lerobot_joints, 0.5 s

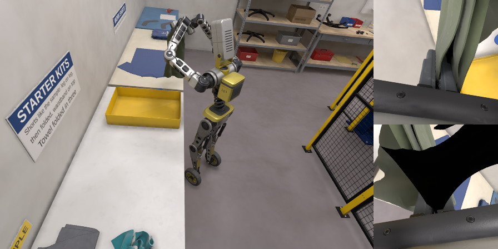R joints 101 20 -49 86 64 -99 -39, 545 -65 1374, 69 27 -67, 70 -2 71, 6. L joints 110 12 -60 78 58 -107 -37, 548 58 1377, 72 3 -70, -70 2 -72, 4. Torso joints 486. Base. Camera -646 1257 2010, 44 -58 -68, -73 -67 11
{"right_j1.pos": 101.5, "right_j2.pos": 20.0, "right_j3.pos": -49.2, "right_j4.pos": 85.6, "right_j5.pos": 64.1, "right_j6.pos": -99.0, "right_j7.pos": -39.1, "right_grip.pos": 6, "left_j1.pos": 109.6, "left_j2.pos": 12.4, "left_j3.pos": -59.8, "left_j4.pos": 78.1, "left_j5.pos": 57.7, "left_j6.pos": -107.3, "left_j7.pos": -37.3, "left_grip.pos": 3, "t1.pos": 486.3, "forward.pos": 0.0, "left.pos": 0.0, "turn_left.pos": 0.0}

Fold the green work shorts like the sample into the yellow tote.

{"right_j1.pos": 101.5, "right_j2.pos": 20.0, "right_j3.pos": -49.0, "right_j4.pos": 85.6, "right_j5.pos": 64.3, "right_j6.pos": -99.0, "right_j7.pos": -39.4, "right_grip.pos": 4, "left_j1.pos": 109.6, "left_j2.pos": 12.6, "left_j3.pos": -59.7, "left_j4.pos": 78.5, "left_j5.pos": 57.8, "left_j6.pos": -107.5, "left_j7.pos": -37.2, "left_grip.pos": 4, "t1.pos": 486.4, "forward.pos": 16.1, "left.pos": 2.4, "turn_left.pos": 17.7}
